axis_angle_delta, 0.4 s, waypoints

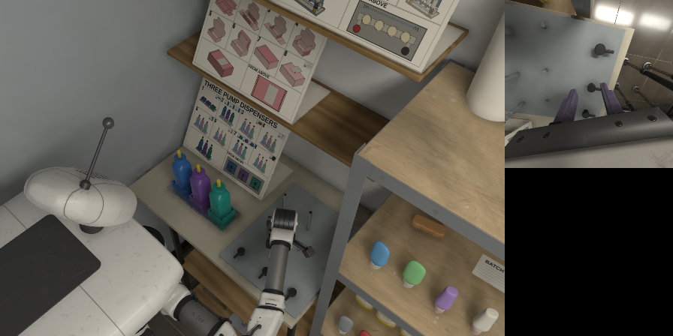R 566 -200 130, 0 1 -100, -92 -40 0, 42. Base. Camera 5 -603 1423, 46 43 -78, 67 -74 -1

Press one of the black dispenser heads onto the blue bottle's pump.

position: -0.9 -4.2 -2.8; rotation: -0.01 -0.01 1.00 29.8
base: 0.0 0.0 0.0
